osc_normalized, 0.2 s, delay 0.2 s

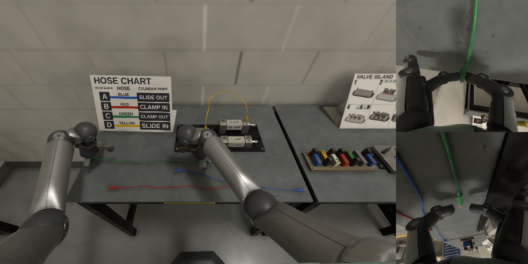R 566 -60 22, 9 -38 -92, 99 -4 12, 25, tips 0 -22 129, 23 101 131, 0 21 131, -23 102 129. L 578 496 34, 9 37 -92, -100 2 -9, 7, tips 0 15 129, 23 -89 140, 0 -10 130, -23 -82 143. Base. Camera 134 0 720, 66 -2 -75, -3 -100 0

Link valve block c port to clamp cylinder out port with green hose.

[0.001, 0.000, -0.033, 0.000, 0.000, 0.000, 0.59, 0.000, 0.000, 0.000, 0.000, 0.000, 0.000, 0.000, 0.000, 0.000, 0.000, 0.000, 0.000, 0.000, 0.000, 0.000, 0.000, 0.000, 0.000, 1.00, 0.000, 0.000, 0.000, 0.000, 0.000, 0.000, 0.000, 0.000, 0.000, 0.000, 0.000, 0.000, 0.000, 0.000, 0.000]
